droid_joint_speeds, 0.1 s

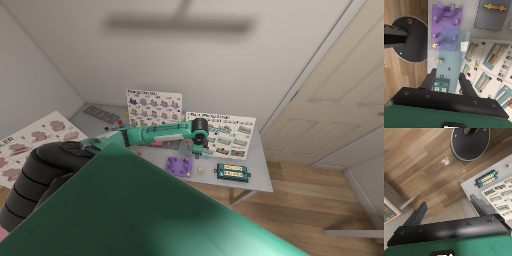R joints 48 77 -24 126 -83 115 -134, 406 -411 494, 0 0 -100, 0 100 0, 110. L joints 32 38 -55 121 48 -103 -8, 428 167 193, 0 0 -100, 95 31 0, 57. Torso joints 841. Base. Head 29 52. Camera 121 35 825, 54 30 -78, 48 -88 0

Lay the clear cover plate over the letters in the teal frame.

[0.00, 0.00, 0.00, 0.01, 0.00, 0.00, 0.01, 0.00, 0.13, -0.53, -0.18, -0.37, -0.20, -0.05, 0.18, 0.57, 0.000, 0.000, 0.000, 0.00, 0.00, 0.00]
